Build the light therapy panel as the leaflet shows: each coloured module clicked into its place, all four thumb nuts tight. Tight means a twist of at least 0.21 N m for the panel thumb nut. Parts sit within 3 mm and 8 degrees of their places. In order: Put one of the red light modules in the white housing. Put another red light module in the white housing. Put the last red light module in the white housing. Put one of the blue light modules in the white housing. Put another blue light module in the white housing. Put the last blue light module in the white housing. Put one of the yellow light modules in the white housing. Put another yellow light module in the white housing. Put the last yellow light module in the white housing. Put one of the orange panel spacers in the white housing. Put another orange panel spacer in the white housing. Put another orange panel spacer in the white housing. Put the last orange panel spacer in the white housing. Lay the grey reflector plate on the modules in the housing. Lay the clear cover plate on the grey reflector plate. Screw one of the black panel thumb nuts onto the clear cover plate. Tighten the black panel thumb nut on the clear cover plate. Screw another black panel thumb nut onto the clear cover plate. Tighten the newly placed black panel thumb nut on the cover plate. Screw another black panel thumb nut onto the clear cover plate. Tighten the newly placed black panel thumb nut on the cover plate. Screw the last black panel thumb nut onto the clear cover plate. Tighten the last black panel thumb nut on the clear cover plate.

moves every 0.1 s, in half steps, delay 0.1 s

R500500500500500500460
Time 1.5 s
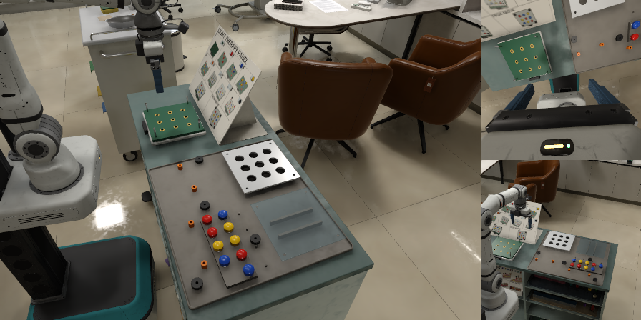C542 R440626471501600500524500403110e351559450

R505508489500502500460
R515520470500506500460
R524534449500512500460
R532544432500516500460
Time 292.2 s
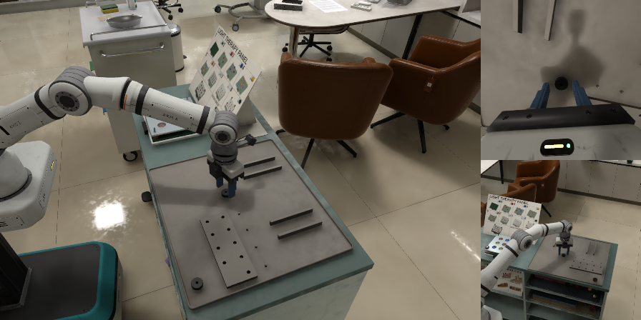C542 R491690422501600501567500426045e399611434

R498506498500500500460
R498500498500500500460
R500500500500500500460
hold
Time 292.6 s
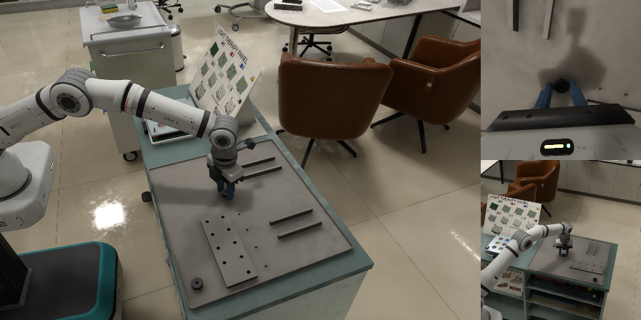C542 R491693422501600501567500426031e400611433

hold
R500496500
R500476498
R500452498
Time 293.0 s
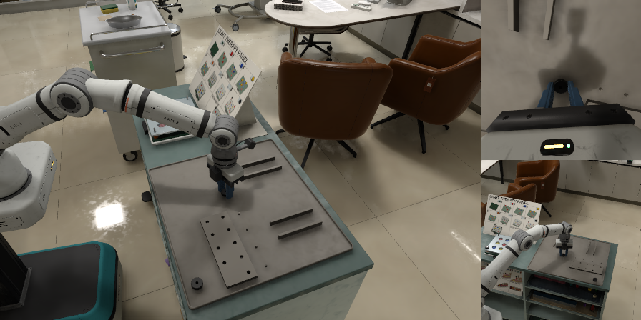C542 R491692422501600501567501426027e400611434

R496424502500496500500
R491412509500490500500
R478422521500474500500
R466444534500458500500
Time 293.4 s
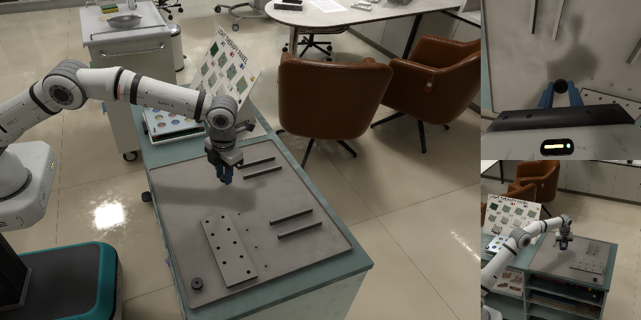C542 R489674425501600501574500433027e395604435

R454466550500442500500
R443482561500432500500
R434492568500422502500
R428496571500416502500
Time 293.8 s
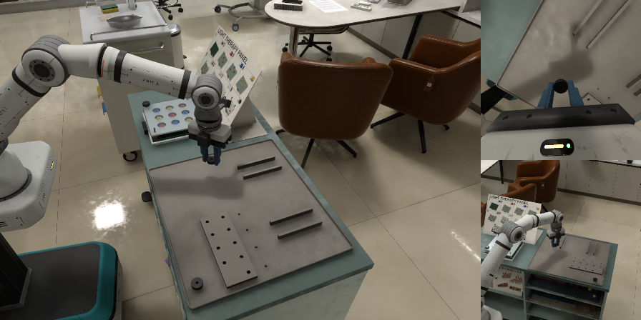C542 R480670436501600501595500469027e388594439

R426500573500414500500
R426500575500414500500
R426498575500414502500
R426498573500414502500
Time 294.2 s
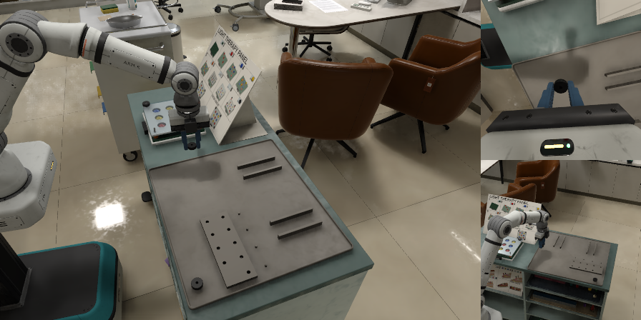C542 R465670455500600501594500533027e375582446

R426498573500414500500
R426498573502414500500
R426500571502414502500
R426500569500416502500
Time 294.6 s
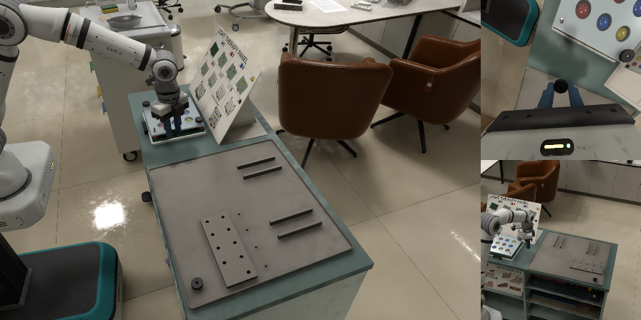C542 R448670473499600500555500584027e363574452

R431498565500422500500
R440496557500430500500
R451498548500442502500
R462500539500454502500
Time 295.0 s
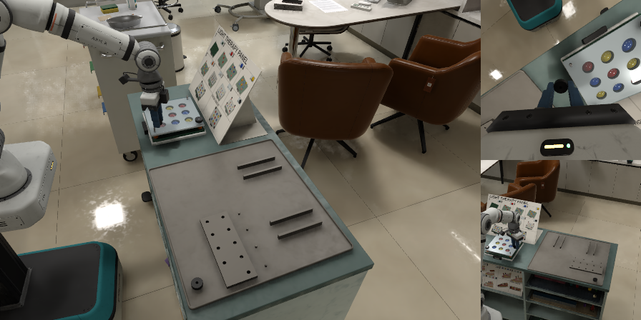C542 R432669488499600499501501600027e354570456

R473500529502468500500
R482498520502478500500
hold
R498500504
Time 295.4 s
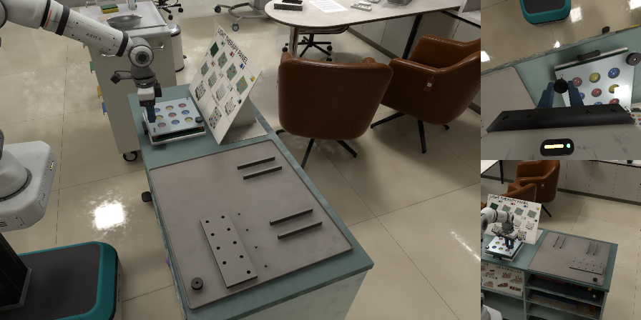C542 R426669494499600500479500598027e350568458

hold
hold
R500518500
R500536502
R500538502
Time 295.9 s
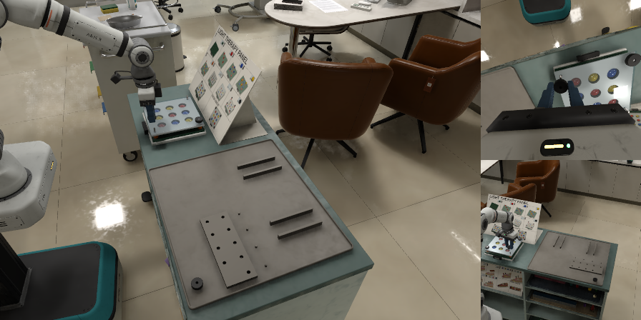C542 R426671494499600500479500598027e350568458

R500528502
R500518500
R500514498
R500512498
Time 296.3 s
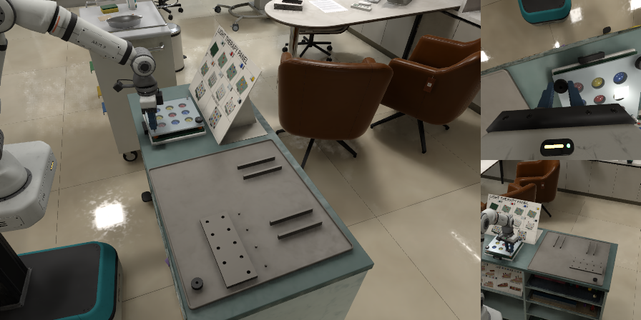C542 R426677495499600500479500598027e353570459

R500516496
R500524496
R500526498
R502516500
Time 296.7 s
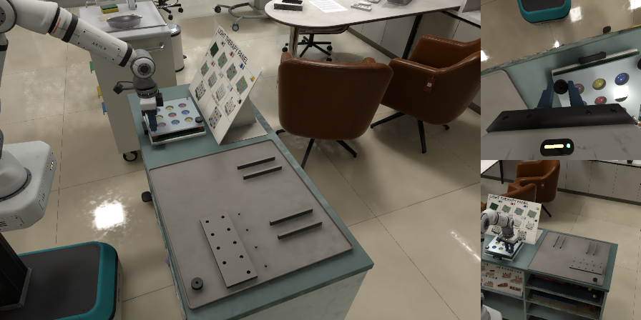C542 R426680494499600500479500598025e354570460

hold
hold
R500500500500544500500
R500500500500592500500
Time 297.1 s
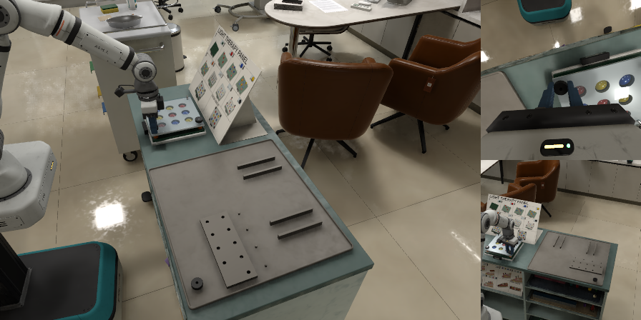C542 R426681494499600500479500598025e355571460

R500500500500610500500
R500500500500610500500
R500500500500610500500
R500500500500612500500
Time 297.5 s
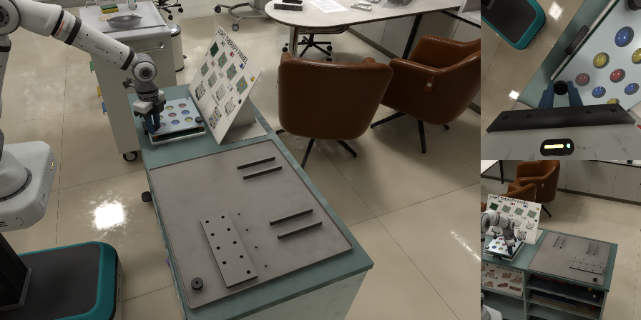C542 R429681493499600501551500586025e355571460

R498498500500612500500
R498498500500610500500
R498500500500610502500
R498500500500612502500
